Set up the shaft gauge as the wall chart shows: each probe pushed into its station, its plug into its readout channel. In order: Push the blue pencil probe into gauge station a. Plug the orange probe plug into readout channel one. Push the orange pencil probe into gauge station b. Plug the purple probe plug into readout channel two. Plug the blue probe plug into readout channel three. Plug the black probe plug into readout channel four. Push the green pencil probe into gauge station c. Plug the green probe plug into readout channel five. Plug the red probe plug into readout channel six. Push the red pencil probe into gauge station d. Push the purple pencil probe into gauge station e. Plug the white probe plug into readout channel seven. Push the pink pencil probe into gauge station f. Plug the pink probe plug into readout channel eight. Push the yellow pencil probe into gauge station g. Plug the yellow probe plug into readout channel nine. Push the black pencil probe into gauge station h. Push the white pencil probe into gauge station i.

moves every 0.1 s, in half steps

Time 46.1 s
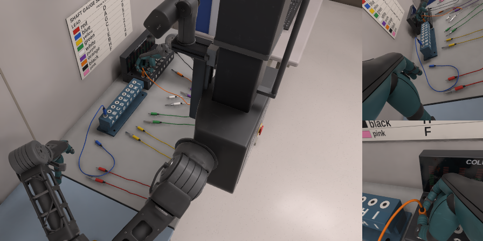C549 R460769556473579445410500543001t517534606i518558608m507544565r490541557e575745533 L412731397500600500491500400096t515512623i521394624m504394625r487393622e454724310

Rm500501498r499501499
R503504499
R503508499
R503512497r500501499
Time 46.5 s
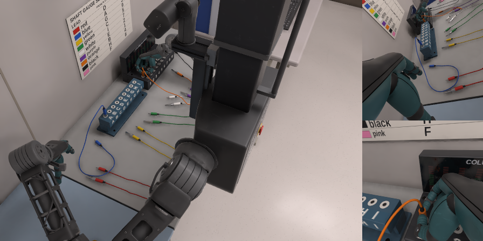C549 R460769556473579445410499543002t518534606i518558608m507545563r489542556e575745532 L412731397500600500491500400096t515512623i521394624m504394625r487393622e454724310

R503516497
R504520495500500500500
R504522495
R504522495
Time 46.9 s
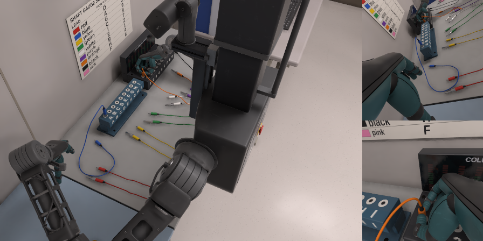C549 R460771556472579445410498543002t519534606i518557608m507545563r490543556e575746532 L412731397500600500491500400096t515512623i521394624m504394625r487393622e454724310

R504522495
R505522493
R505520493
hold
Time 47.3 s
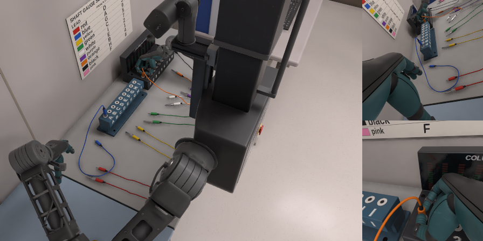C549 R460771556472579445410498543002t520534606i518557607m507545563r490543556e575746532 L412731397500600500491500400096t515512623i521394624m504394625r487393622e454724310

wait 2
R505518493
Rt500512494i503488493
Rt500504498i501495498
Rt500499500i500501500
Rt500496501i500503500
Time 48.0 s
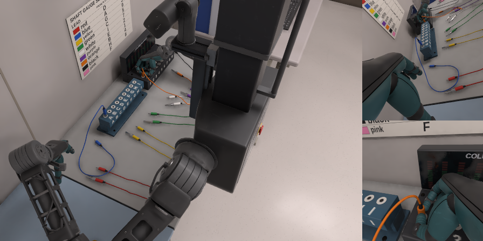C549 R461772556473579445410499543002t520534605i518558608m507545563r490543556e575746531 L412731397500600500491500400096t515512623i521394624m504394625r487393622e454724310

Rt500494501i500505500
Rt499495501i499507500m500499505r500499502
R501502498t498497500i499507500m500499506r500498507
Rt498499500i499503500m500500506
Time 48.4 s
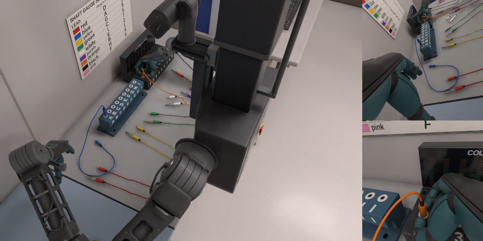C549 R461773556473579445410499543012t519528606i518566608m507544567r490541558e576746531 L412731397500600500491500400096t515512623i521394624m504394625r487393622e454724310

R502500501m499500506r500499506
R506490513t499500500i500499500m499500505r501500506
R513476527r501500507
R521458534m500500502
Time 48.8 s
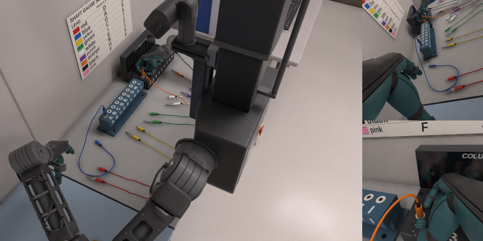C549 R462771558473579445410499543012t518528606i517567608m506544573r490540567e576745532 L412731397500600500491500400096t515512623i521394624m504394625r487393622e454724310

R526446532504496501500r499500500
R528448517516490504500
R525454503526484506500r500500498
R522458494528482505500
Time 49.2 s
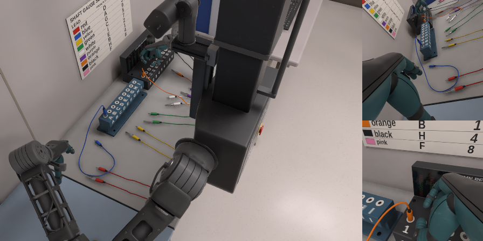C549 R467761563474583450408494538012t517528606i517567608m506544574r490540567e580740535 L412731397500600500491500400096t515512623i521394624m504394625r487393622e454724310

R521458491530480506500
R523460492529480507500
R527462491529482507500
R530464495529482507500
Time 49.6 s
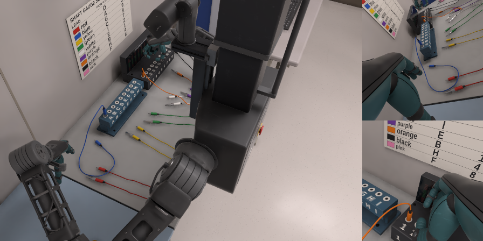C549 R473751561476592469404481520012t517528606i517566608m506544574r490540566e586737536 L412731397500600500491500400096t515512623i521394624m504394625r487393622e454724310

R535470499529480507500
R539478505528480505500
R541488510528482505500
R542500513529482507500
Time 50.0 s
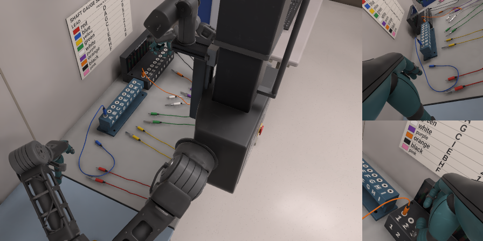C549 R481746563475596487403474501012t517528606i517566608m506544574r490540566e592737533 L412731397500600500491500400096t515512623i521394624m504394625r487393622e454724310

R543508515529482507500
R541514516528480505500
R538516517528480505500
R538518519529482507500
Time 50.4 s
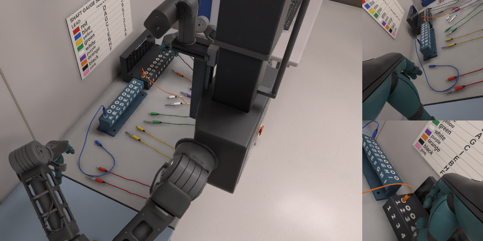C549 R490748567470595505406472481012t517528606i517566608m506544574r490540566e597740527 L412731397500600500491500400096t515512623i521394624m504394625r487393622e454724310

R538520517529482507500
R538520517530482506500
R536522519530480506500
R534526518529480507500
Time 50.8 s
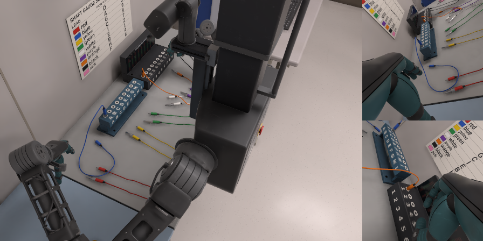C549 R498752571465591520411473464012t517528606i517566608m506544574r490540566e601743520 L412731397500600500491500400096t515512623i521394624m504394625r487393622e454724310

R530532516529482507500
R523538513530482506500
R516544513530482506500
R511546511529482507500
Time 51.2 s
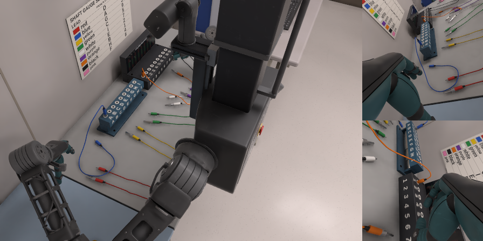C549 R504761576455582536419480444012t517528606i517566608m506544574r490540566e603747513 L412731397500600500491500400096t515512623i521394624m504394625r487393622e454724310

R504548506529480507500
R499548504530480506500
R497546503530482506500
R497542503526484506500
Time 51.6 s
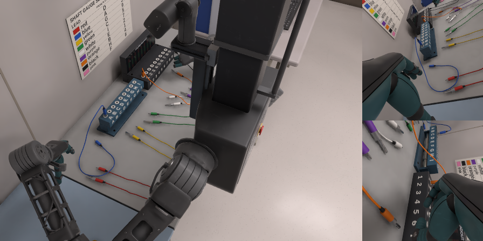C549 R504771577446570546429491430012t517528606i517566608m506544574r490540566e602751508 L412731397500600500491500400096t515512623i521394624m504394625r487393622e454724310

R497538503522486504500
R497528503517490505500
R497520501514492503500
hold
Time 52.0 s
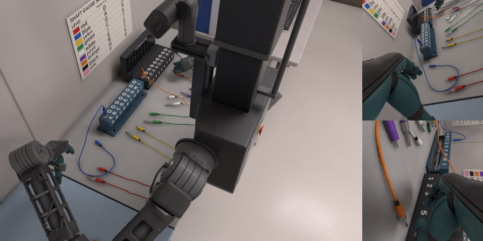C549 R503776578440562550435498424012t517528606i517566608m506544574r490540566e601753505 L412731397500600500491500400096t515512623i521394624m504394625r487393622e454724310

R500504500
hold
hold
R501516503
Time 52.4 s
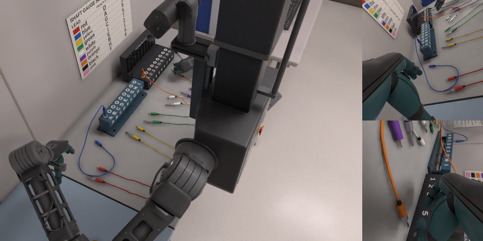C549 R503777578439561551436500423012t517528606i517566608m506544574r490540566e601753505 L412731397500600500491500400096t515512623i521394624m504394625r487393622e454724310

R504532506
R503536503
R502534501
R500530500
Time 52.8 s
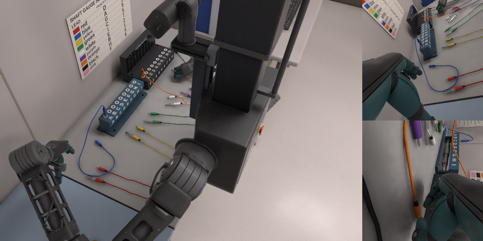C549 R503785579439561551436500423012t517528606i517566608m506544574r490540566e600755504 L412731397500600500491500400096t515512623i521394624m504394625r487393622e454724310

R500522500
R500510500
R500504500500502500500
Rt501504501i501495500
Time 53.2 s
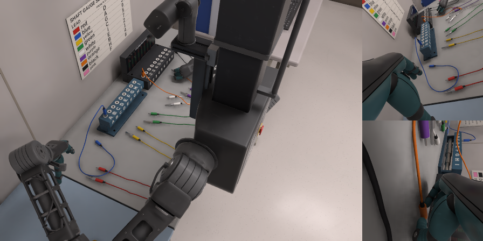C549 R503787579440561551435500424012t517528606i517566608m506544574r490540566e599755503 L412731397500600500491500400096t515512623i521394624m504394625r487393622e454724310

R500502500
hold
Rt500502500i500495500
Ri500495500
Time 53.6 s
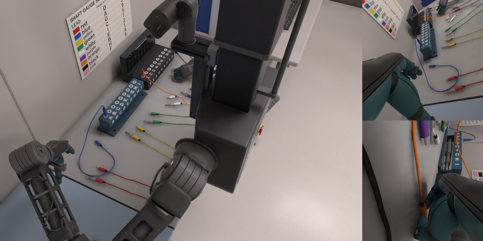C549 R503787579440561551435500424005t517532606i518561608m506544574r490540566e599755503 L412731397500600500491500400096t515512623i521394624m504394625r487393622e454724310

Rt501502500
Rt501503500i501495500
Rt501503500i501495500
Rt501502499i501497499r500500499
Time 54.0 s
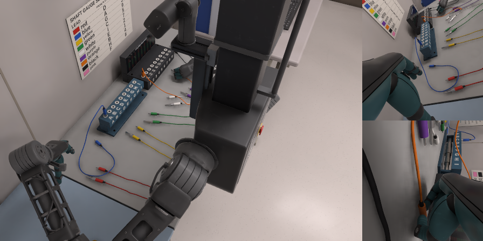C549 R503787579440561551435500424002t517534607i519558608m506544574r490540566e599755503 L412731397500600500491500400096t515512623i521394624m504394625r487393622e454724310

Rt501508495i501492495m500500497r500500497
Rt502514492i503487491
Rt502515492i503486491m500500497r500500497
R502500501t502516492i503485491m500500497r500500497
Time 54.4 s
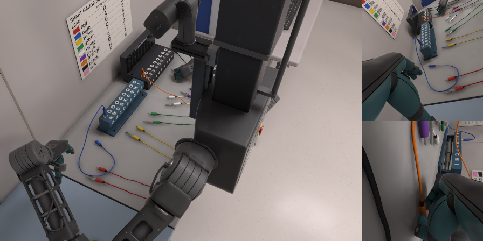C549 R503787579440561551435500424001t517534606i518558608m506544571r490540563e599755503 L412731397500600500491500400096t515512623i521394624m504394625r487393622e454724310

Rt502516491m500500497r500500497
Ri503484490m500500497r500500497
Rm500500497r500500497
hold
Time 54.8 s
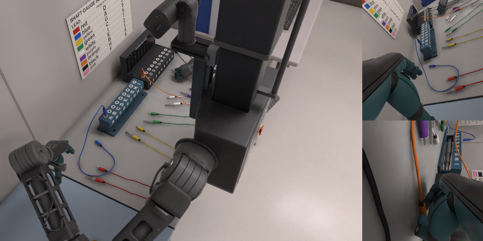C549 R503787579440561551435500424001t517535606i519558608m506544567r490540559e599755503 L412731397500600500491500400096t515512623i521394624m504394625r487393622e454724310

Rm500500497r500501498
hold
R501500498
R500488500m500501498r500501499
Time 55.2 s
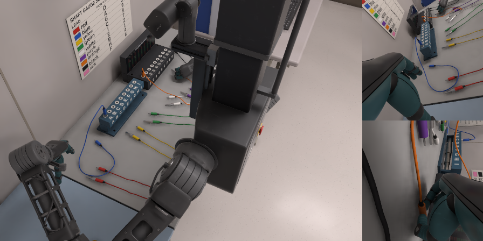C549 R503787579440561551435500424001t517535606i519558608m506544564r490541557e599755503 L412731397500600500491500400096t515512623i521394624m504394625r487393622e454724310

R497472501t502514492i502486491
R492452499t501509495i501490494r499501498
R488440491496502499500t501507497i501492496r499501499
R484434474484510496500
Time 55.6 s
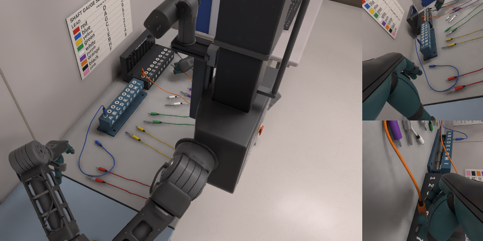C549 R502776577441563550434498425002t518534606i519558608m506545563r489543556e600754505 L412731397500600500491500400096t515512623i521394624m504394625r487393622e454724310

R482432458474516494500
R479430451470518494500
R477432450470518494500
R475436449468518494500
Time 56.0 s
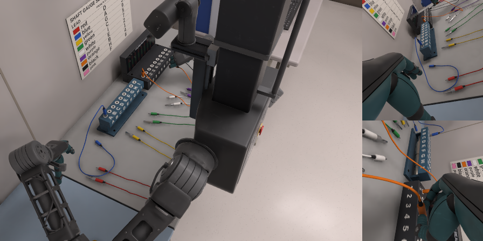C549 R498763568449574544425487435002t518534607i519557608m506545563r489543556e603751508 L412731397500600500491500400096t515512623i521394624m504394625r487393622e454724310

R472440446468520494500t501508496i501492495
R467448442468520494500t501507496
R462456438468518494500t501508496
R459464436468518494500t501510495i501490494
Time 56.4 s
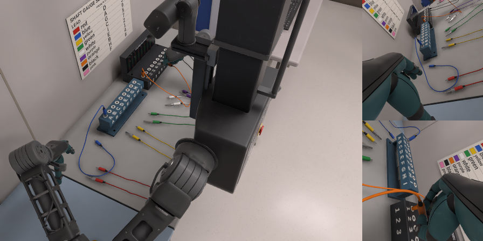C549 R490751553460587529415476453002t518534606i519557608m506545563r489543556e601749513 L412731397500600500491500400096t515512623i521394624m504394625r487393622e454724310

R455472435468518494500t501511494i501489493
R454478432468520494500t501513493i502487492
R454482432468520494500t501515492i503486491
R453482434468518494500t501516491i503485490
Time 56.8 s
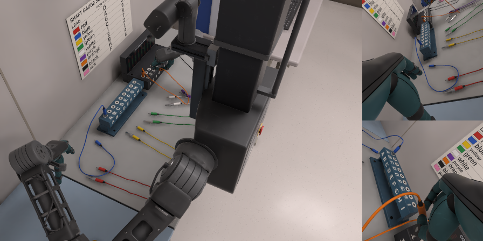C549 R481747539467593515409472470002t518534607i518557608m506545563r489543556e594749519 L412731397500600500491500400096t515512623i521394624m504394625r487393622e454724310

R451482433468518494500
R452482431470518494500t502516491
R454484432470520494500
R453484434468520494500
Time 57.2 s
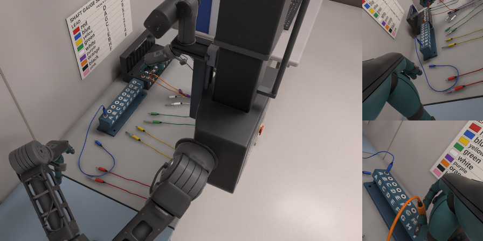C549 R469743522473596495404473492001t518534606i520557608m506545563r489543556e583751523 L412731397500600500491500400096t515512623i521394624m504394625r487393622e454724310

R453482434468518494500
R453482434468518494500
R454484432468520494500
R454486432468520494500
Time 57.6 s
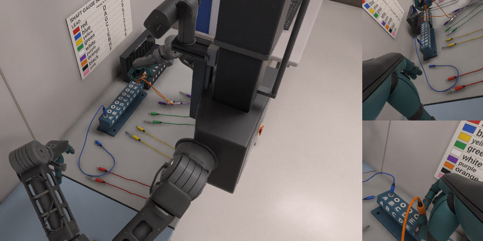C549 R459740506476594475403478512001t518534606i520557608m506545563r489543556e568754524 L412731397500600500491500400096t515512623i521394624m504394625r487393622e454724310

R453484434470518494500
R450484437470518494500e423522467
R443488443468518494500
R431494462468518494500
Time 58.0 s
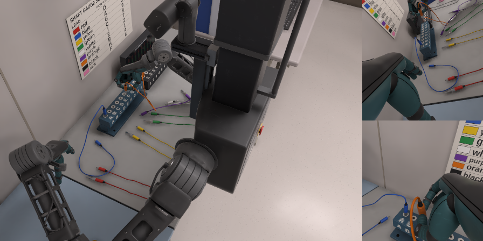C549 R447737492476587456405488529001t518534606i520557608m506545563r489543556e551759517 L412731397500600500491500400096t515512623i521394624m504394625r487393622e454724310

R425500483470518494500t502514492i502486491
R422516501472518495500t502515491i502485490
R428534508476516495500t502517490i503484490
R454554501486510497500
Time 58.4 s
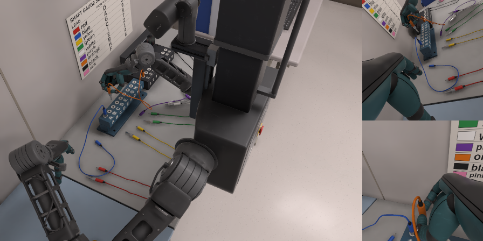C549 R432740492473579444409499541002t518534607i518557608m506545563r489543556e539760511 L412731397500600500491500400096t515512623i521394624m504394625r487393622e454724310

R480566492496504500500
R494562487
R498544488t501513493i502487493
R498522495t501508496i502492496
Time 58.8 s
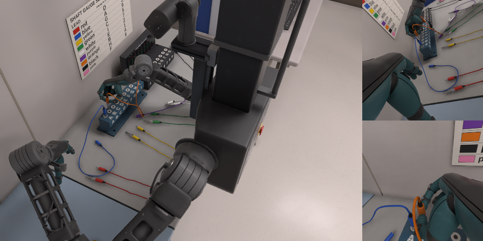C549 R429753489472577443410499543001t517535606i524556608m506545563r489543556e543763506 L412731397500600500491500400096t515512623i521394624m504394625r487393622e454724310

hold
hold
Ri499492495
hold
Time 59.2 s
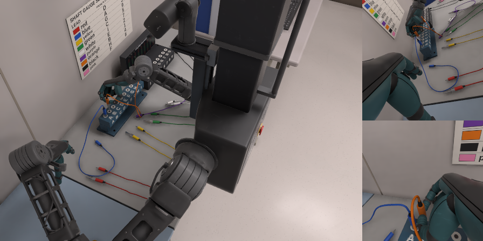C549 R429754489472578443410499543002t517534607i519557609m506545563r489543556e543763506 L412731397500600500491500400096t515512623i521394624m504394625r487393622e454724310

hold
hold
hold
R500504504497500501500
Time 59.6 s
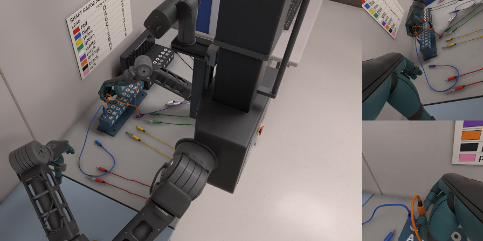C549 R429754489472578443410499543002t517534607i519557608m506545563r489543556e544763506 L412731397500600500491500400096t515512623i521394624m504394625r487393622e454724310

R499508508495500502500
R500508506495500502500
R499508502
R498506499
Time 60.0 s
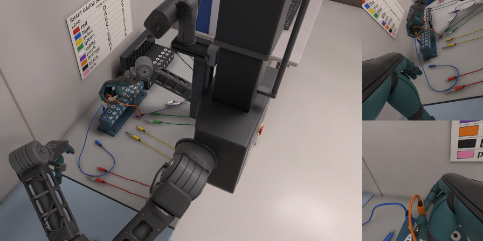C549 R429755490471575441410499543002t518534607i519557608m506545563r489543556e545764506 L412731397500600500491500400096t515512623i521394624m504394625r487393622e454724310

R500506500
R500506500
R500506500
R500506500
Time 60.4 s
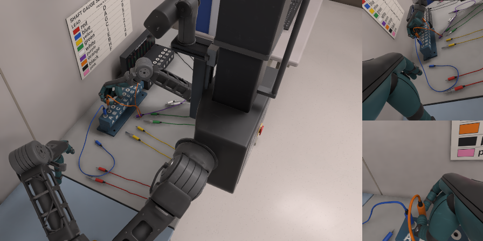C549 R429756490471575441410499543002t518534607i519557608m506545563r489543556e545764505 L412731397500600500491500400096t515512623i521394624m504394625r487393622e454724310

R500506500
R502508501
R503510499
R500510500
